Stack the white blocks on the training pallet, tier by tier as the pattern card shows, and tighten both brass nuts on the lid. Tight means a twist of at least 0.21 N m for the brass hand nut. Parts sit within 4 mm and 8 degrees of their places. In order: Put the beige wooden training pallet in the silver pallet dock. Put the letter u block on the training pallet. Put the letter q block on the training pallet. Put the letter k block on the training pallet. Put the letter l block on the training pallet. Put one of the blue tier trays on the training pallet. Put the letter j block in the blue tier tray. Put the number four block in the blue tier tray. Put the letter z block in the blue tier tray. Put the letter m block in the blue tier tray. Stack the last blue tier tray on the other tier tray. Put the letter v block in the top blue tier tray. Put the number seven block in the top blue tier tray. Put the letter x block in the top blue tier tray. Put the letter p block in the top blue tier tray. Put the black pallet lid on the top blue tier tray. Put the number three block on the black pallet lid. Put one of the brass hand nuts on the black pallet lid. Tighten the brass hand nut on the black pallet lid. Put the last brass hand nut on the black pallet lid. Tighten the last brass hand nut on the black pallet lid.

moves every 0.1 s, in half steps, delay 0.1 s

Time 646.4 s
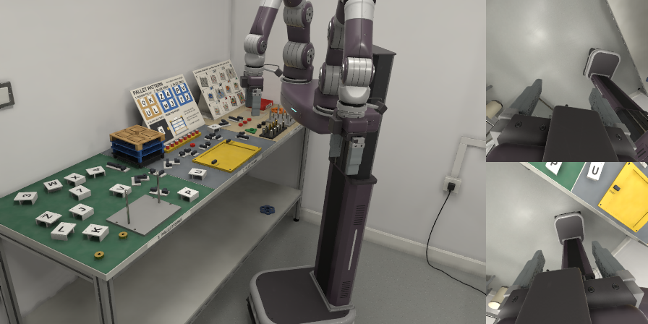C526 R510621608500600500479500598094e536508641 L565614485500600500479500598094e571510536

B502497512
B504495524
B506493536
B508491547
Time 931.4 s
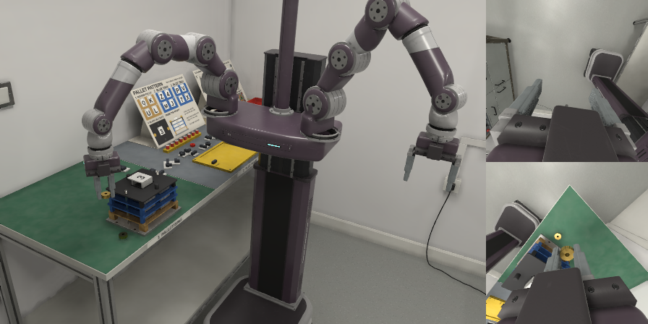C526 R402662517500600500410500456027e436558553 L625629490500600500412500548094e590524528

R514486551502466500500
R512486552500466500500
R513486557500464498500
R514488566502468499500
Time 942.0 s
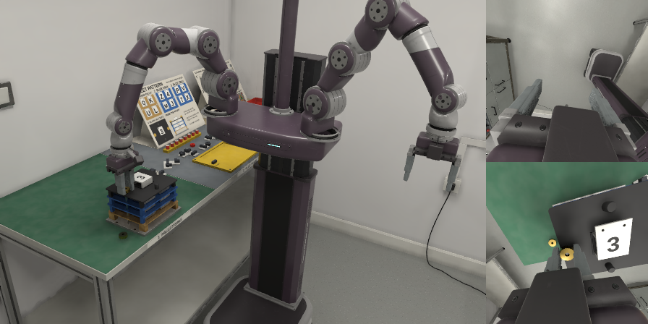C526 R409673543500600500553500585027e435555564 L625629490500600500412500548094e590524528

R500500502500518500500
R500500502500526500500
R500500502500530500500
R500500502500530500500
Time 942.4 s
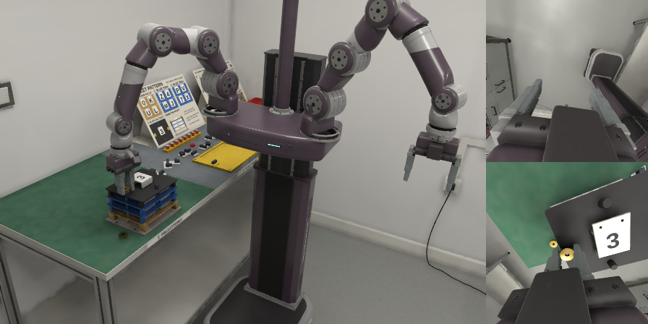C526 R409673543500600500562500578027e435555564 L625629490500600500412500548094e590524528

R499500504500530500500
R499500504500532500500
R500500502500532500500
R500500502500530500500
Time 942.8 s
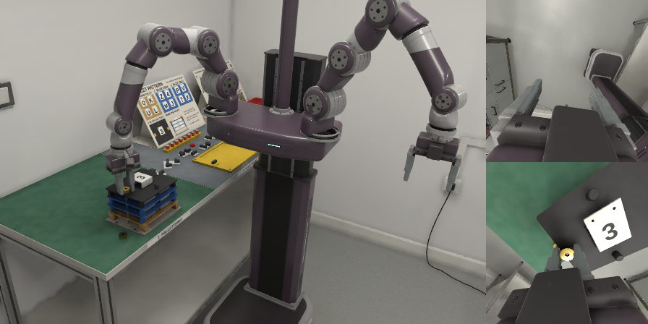C526 R409673543500600500579500562027e435555564 L625629490500600500412500548094e590524528

R500500502500530500500
R500500502500532500500
R500500502500532502500
R500500502500530502500
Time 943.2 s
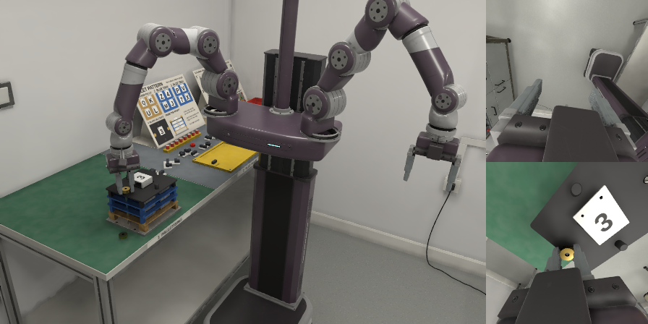C526 R409673543500600501591500542027e435555564 L625629490500600500412500548094e590524528

R500500502498530500500
R500500502498530500500
R500500502500530500500
R500500502500532500500
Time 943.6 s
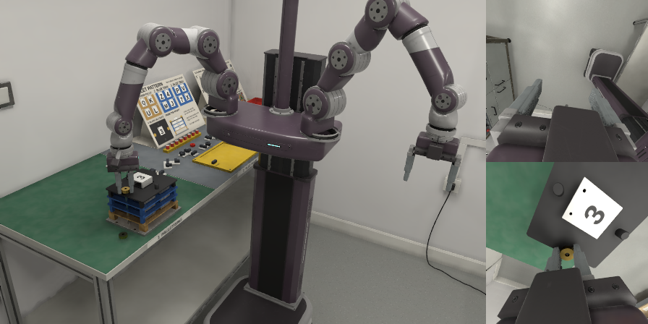C526 R408673543500600500598500517026e435555564 L625629490500600500412500548094e590524528

R500500502500532500500
R500500502500526500500
R500500502500514500500
hold
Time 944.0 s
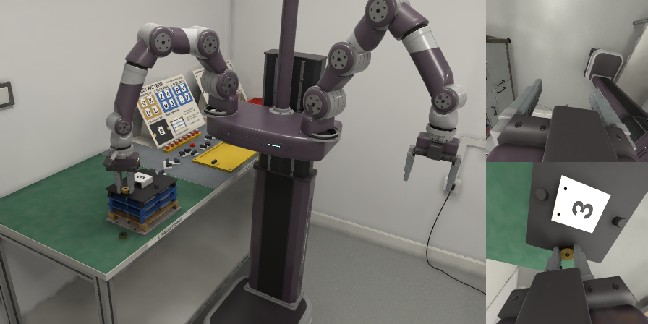C526 R408673543500600500600500498026e435555564 L625629490500600500412500548094e590524528

hold
R500498502500500500515
hold
hold
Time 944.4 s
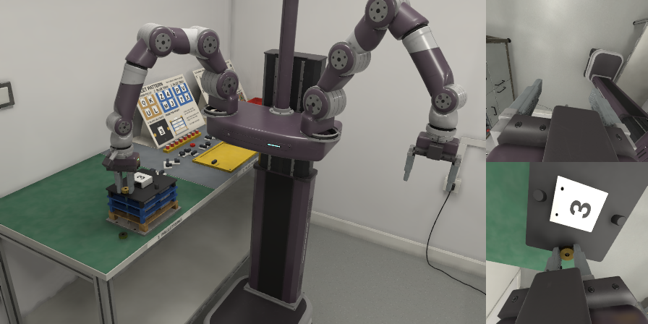C526 R408673543500600500600500496034e435555564 L625629490500600500412500548094e590524528

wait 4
R500500502
hold
hold
hold
R501498502500490500500
R501498502500466500500
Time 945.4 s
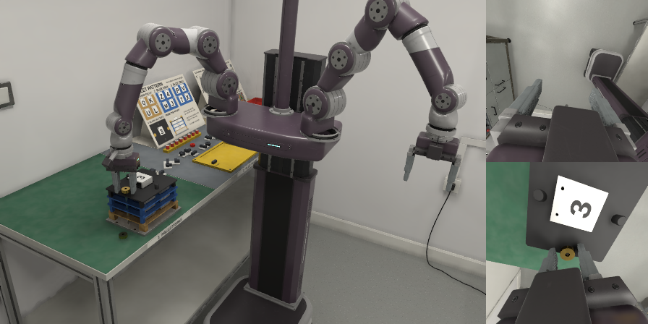C526 R408673543500600500600500497041e435555564 L625629490500600500412500548094e590524528

R500498502500446500500
R500500502500438500500
R500500502500438500500
R501500502500440500500
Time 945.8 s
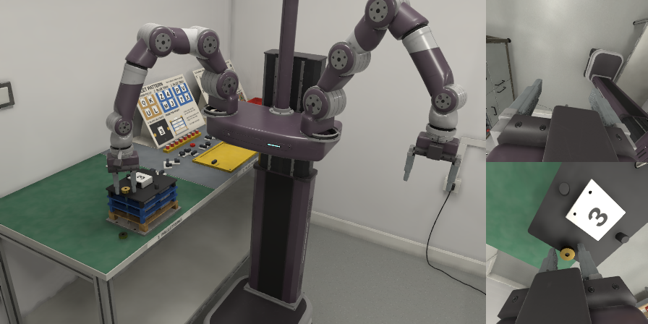C526 R408673543500600500594500535041e435555564 L625629490500600500412500548094e590524528

R501498502500438500500
R500498502500438500500
R500498502500438500500
R499500504500438498500
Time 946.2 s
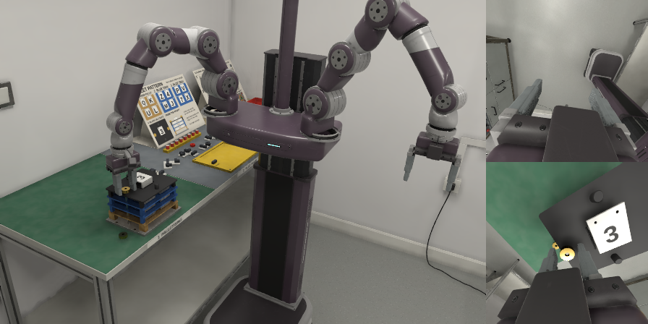C526 R408673543499600500568500573041e435555564 L625629490500600500412500548094e590524528

R499500504500438498500
R500498502500440500500
R500498502500440500500
R500498502500438500500
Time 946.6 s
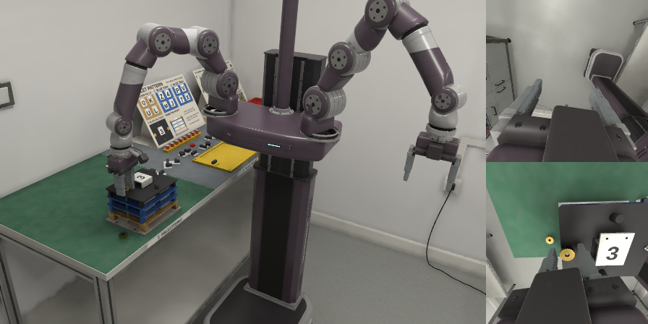C526 R408673543500600501522500597041e435555564 L625629490500600500412500548094e590524528

R500500502500438500500
R501500502500438500500
R501498502500438500500
R500498502500438500500
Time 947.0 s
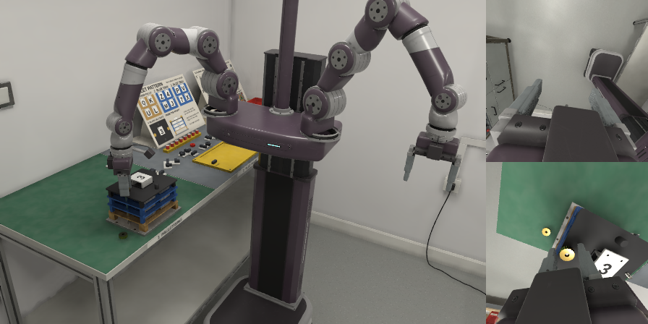C526 R408673543500600500482499598041e435555564 L625629490500600500412500548094e590524528

R500498502500438500500
R501500502500438500500
R501500502500438500500
R500498502500438500500
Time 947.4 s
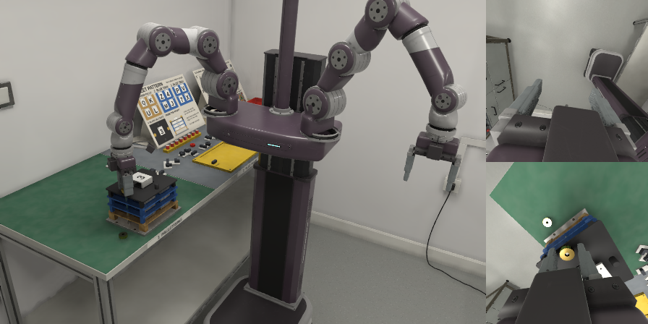C526 R409673543499600500439499579041e435554564 L625629490500600500412500548094e590524528

R500498502500438500500
R500498502500440500500
R500500502500440500500
R500500502500438500500
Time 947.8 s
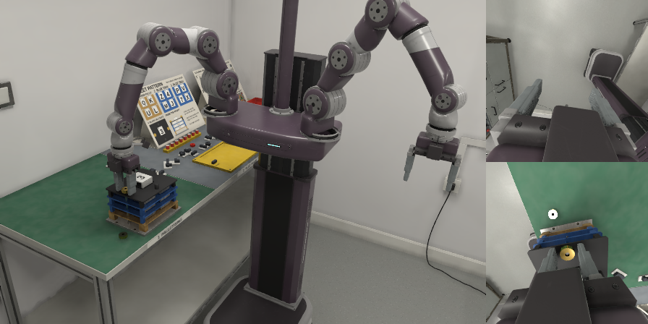C526 R408673543499600500408499539041e435554564 L625629490500600500412500548094e590524528

R500498502500438500500
R500498502500448500500
R500498502500472500500
hold
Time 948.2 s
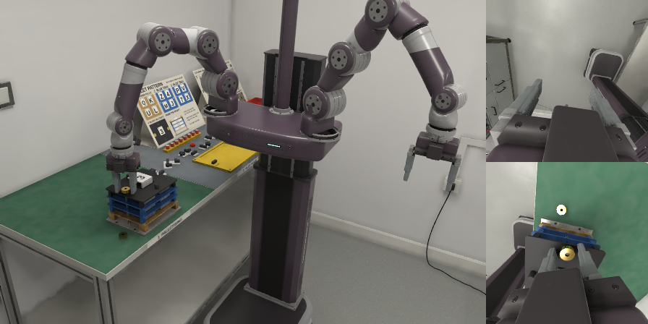C526 R408673543500600500400500505041e435554564 L625629490500600500412500548094e590524528

hold
R500500500500500500500
hold
hold
R500498502
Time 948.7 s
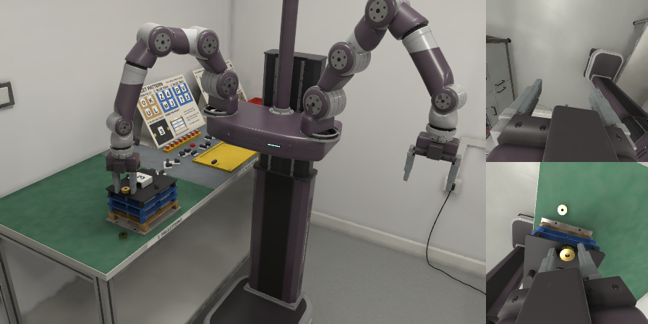C526 R408673542500600500400500504041e435555564 L625629490500600500412500548094e590524528

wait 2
R500498502500500500493
hold
R500500502500500500493
hold
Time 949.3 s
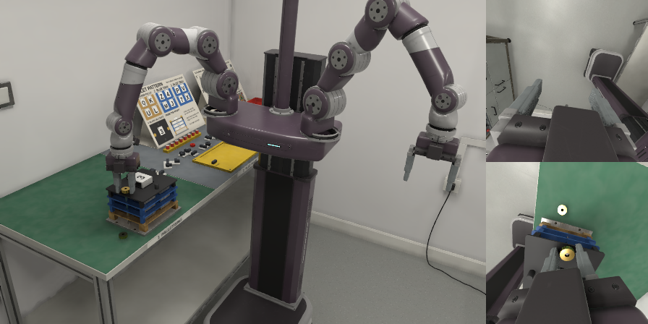C526 R408673542500600500400500504028e435554564 L625629490500600500412500548094e590524528

R500498502500500500493
hold
R500498502
hold
R500498502500500500493
R500498502500500500504
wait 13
R500498502500512500500
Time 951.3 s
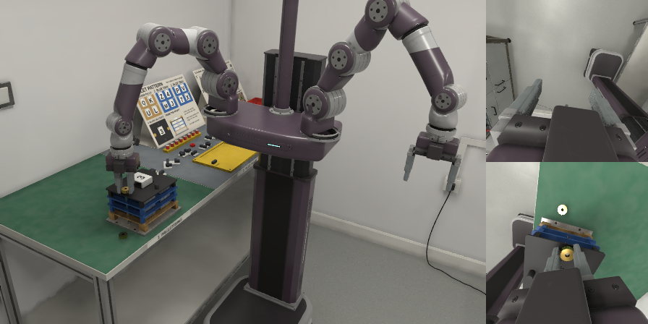C526 R408673542500600501400500504026e435555564 L625629490500600500412500548094e590524528

R500498502500542500500
R500498502500568500500
R500498502500576500500
R500498502500578502500
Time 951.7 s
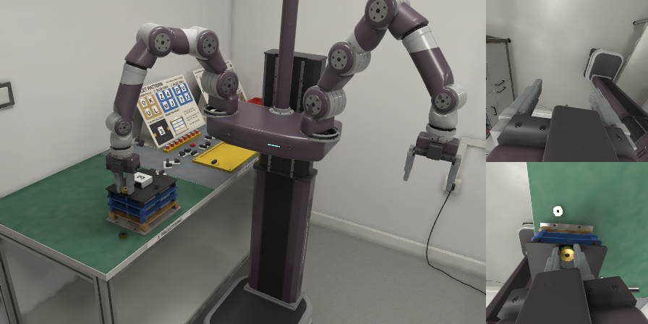C526 R408673543500600501408500538026e434555564 L625629490500600500412500548094e590524528

R500498502500578502500
R500498502498578500500
R499498504498578500500
R499498504500578500500
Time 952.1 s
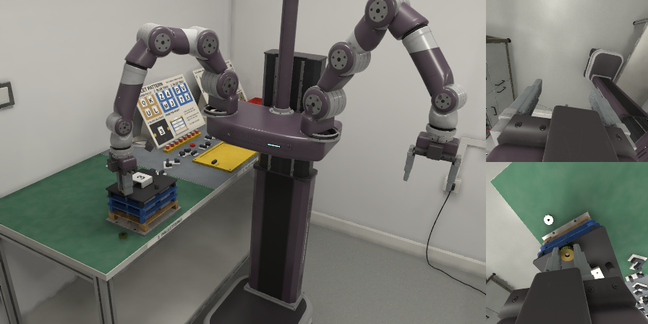C526 R408673543500600500444500583026e434555564 L625629490500600500412500548094e590524528

R500498502500576500500
R501498502500576500500
R501498502500578500500
R501498502500578500500
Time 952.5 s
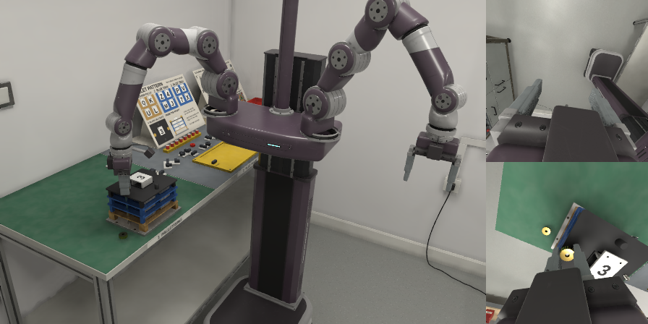C526 R408673543500600501498499600026e434555564 L625629490500600500412500548094e590524528

R501498502500578500500
R501498502500578500500
R501498502500578500500
R501498502500578502500
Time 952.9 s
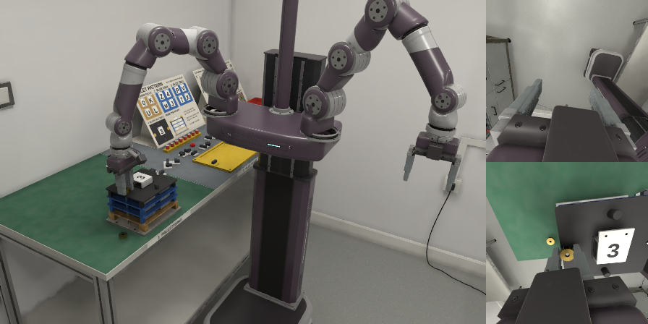C526 R408673543500600501553499585026e434555564 L625629490500600500412500548094e590524528

R501498502500578502500
R500498502498578500500
R500498502498578500500
R500498502500576500500
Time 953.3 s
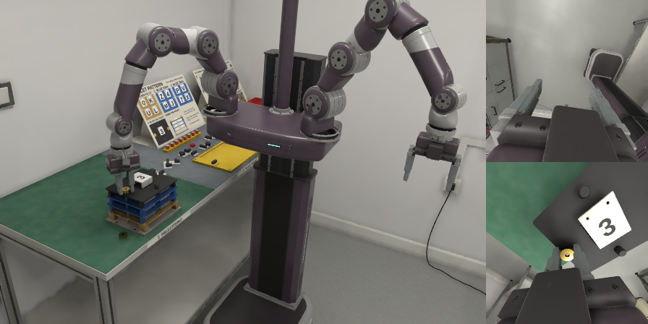C526 R408673543500600500588500548026e434555564 L625629490500600500412500548094e590524528

R500498502500576500500
R500498502500578500500
R500498502500578500500
R500498502500566502500
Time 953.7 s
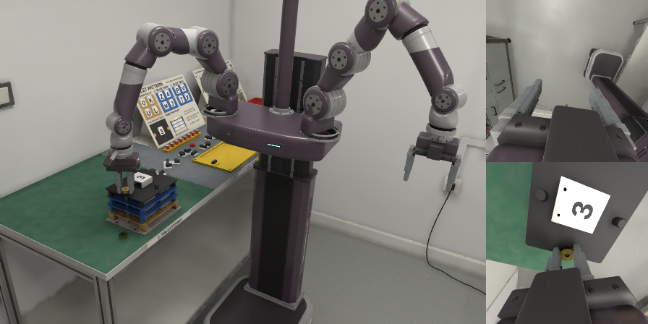C526 R409673543500600500599500485026e434555564 L625629490500600500412500548094e590524528

R500498502500536502500
hold
hold
R500498502500500500516
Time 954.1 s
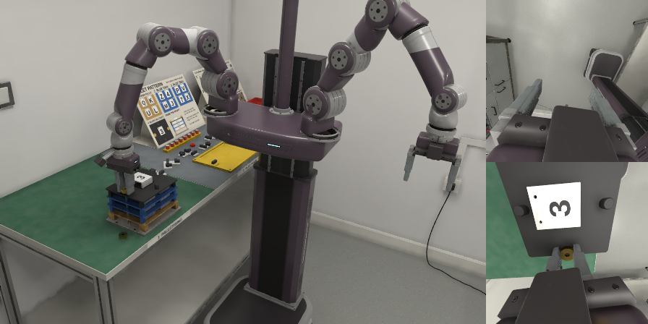C526 R408673543500600500593500462026e434555564 L625629490500600500412500548094e590524528

hold
hold
hold
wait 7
R500500502500490500500
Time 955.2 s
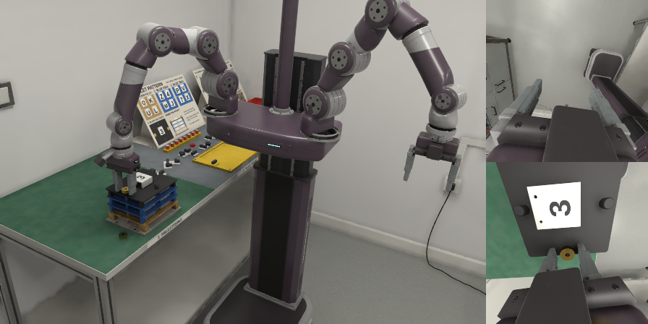C526 R408673543500600500593500462042e434554564 L625629490500600500412500548094e590524528

R500500502500466500500
R501498502500446500500
R501498502500440500500
R500498502500438500500
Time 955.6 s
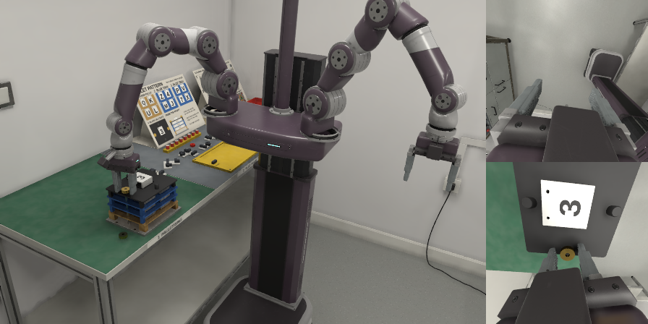C526 R409673543500600500599500490042e435554564 L625629490500600500412500548094e590524528

R500500502500438500500
R500500502500438500500
R500500502500438500500
R500498502500438498500
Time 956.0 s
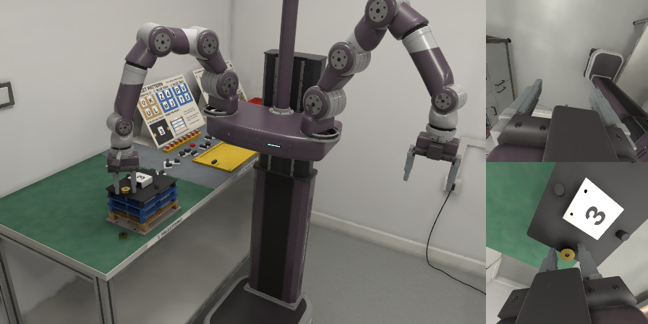C526 R408673543499600500595501530042e434555564 L625629490500600500412500548094e590524528

R500498502500438498500
R500498500498440500500
R502500500498440500500
R501500502500438500500
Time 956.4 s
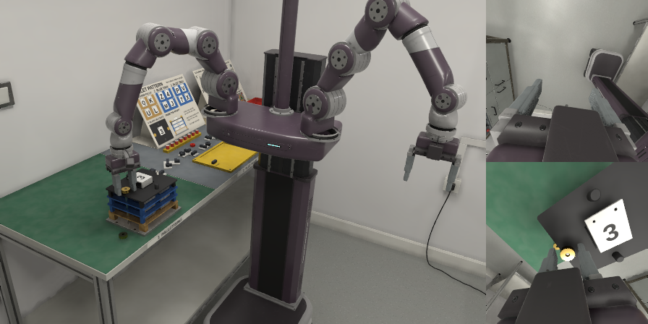C526 R408673542500600500568500573042e434555564 L625629490500600500412500548094e590524528

R499498504500438500500
R500498502500438500500
R500498502500438500500
R500500502500438500500
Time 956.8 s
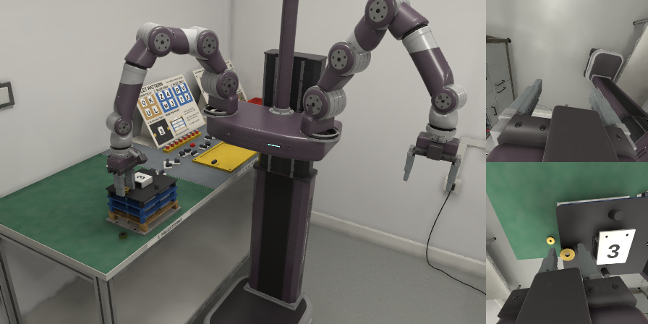C526 R408673543500600500533500594042e434555564 L625629490500600500412500548094e590524528

R500498502500438500500
R500498502500438500500
R500498502500438500500
R501500504500440500500
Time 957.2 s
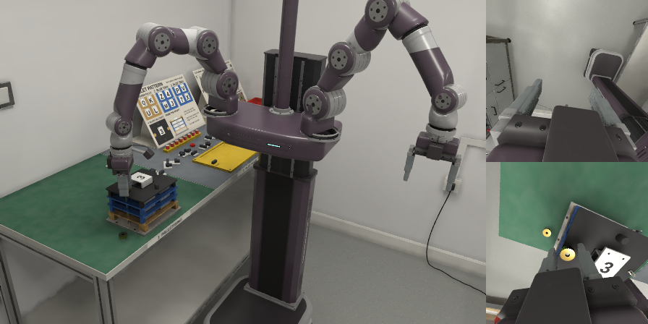C526 R408673543500600500487500599042e434555564 L625629490500600500412500548094e590524528

R501500502500438500500
R500498502500438500500
R500498502500438500500
R500498502500440500500
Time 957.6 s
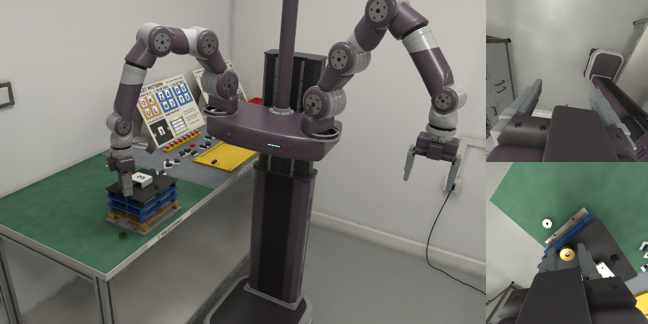C526 R408673543500600500444500583042e434555564 L625629490500600500412500548094e590524528

R500500502500438500500
R500500502500438500500
R500498502500448500500
R500498502500472500500
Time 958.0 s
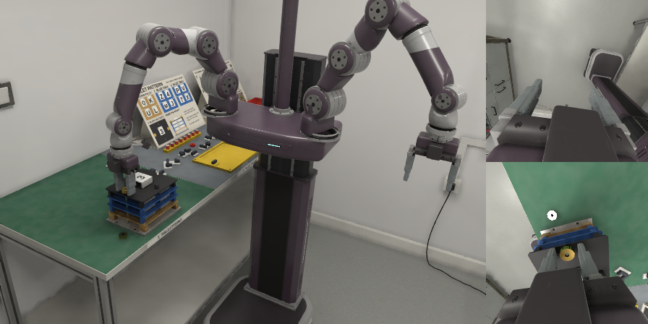C526 R408673543500600500413500549042e434555564 L625629490500600500412500548094e590524528

hold
R501500502
hold
hold
hold
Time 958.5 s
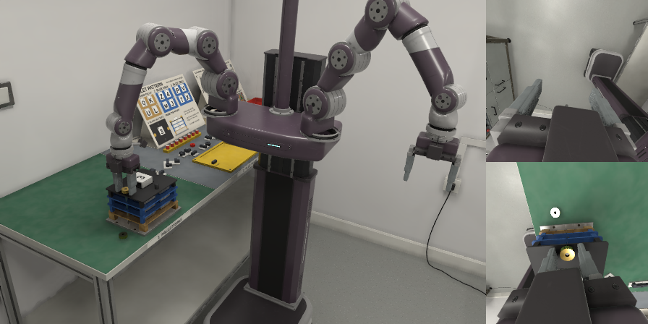C526 R408673543500600500407500538042e434555564 L625629490500600500412500548094e590524528

hold
R500498502500500500493
hold
R500498500500500500493
hold
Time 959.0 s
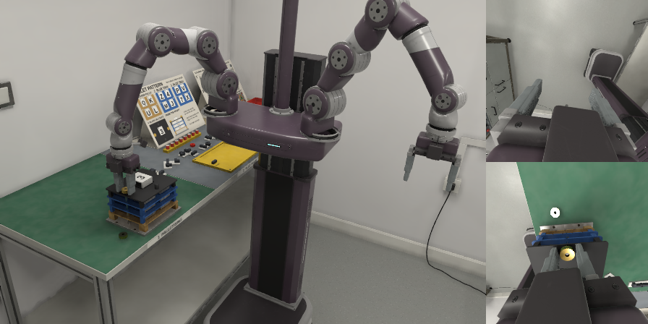C526 R408673543500600500407500538028e434555564 L625629490500600500412500548094e590524528

R501500502500500500493
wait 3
R501500502500500500493
R500498502500500500504
hold
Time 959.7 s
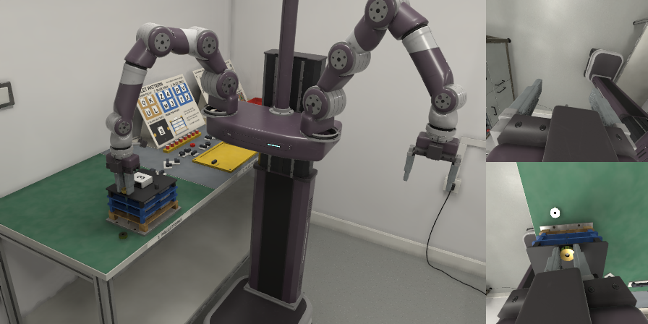C526 R408673542500600501407500538026e434555563 L625629490500600500412500548094e590524528

hold
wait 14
R500498502500512500500
R500498502500542500500
R500498502500570500500
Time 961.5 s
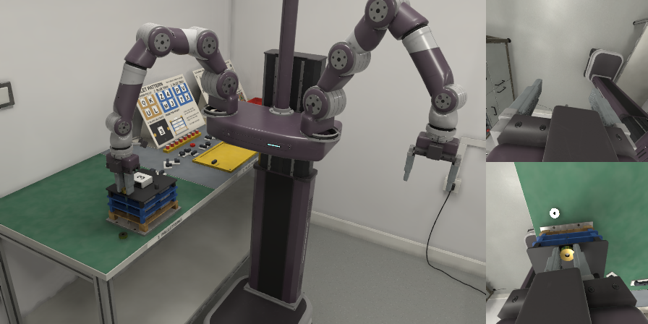C526 R408673542500600500410500545026e434555564 L625629490500600500412500548094e590524528

R500498502500580500500
R500498502500580500500
R500498502500578500500
R501498502500580502500
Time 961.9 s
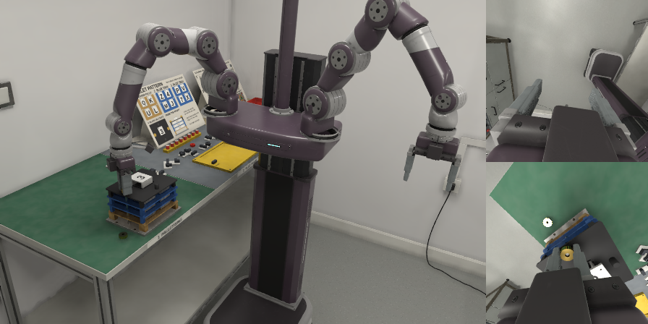C526 R408673543500600500456500590026e434555564 L625629490500600500412500548094e590524528

R501498502500580502500
R501498502500580500500
R501498502498580500500
R501498502498580500500
